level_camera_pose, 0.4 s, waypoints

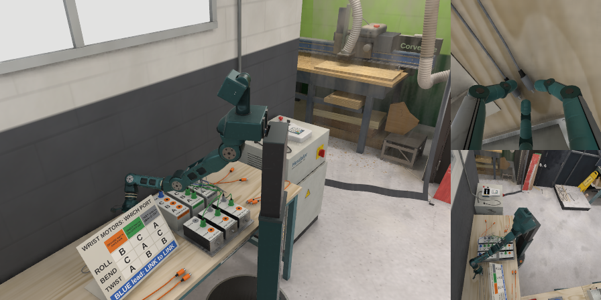R -512 1210 1413, -2 100 -2, 8 3 100, 35, tips 0 -26 153, 22 13 152, -23 13 153. Base. Camera 1252, -1 48 88, 100 2 0
R372803603498600498508503600035t500500500i500500500m500500500 B500500500

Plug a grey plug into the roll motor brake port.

R371809603500600500507500600035m500499500
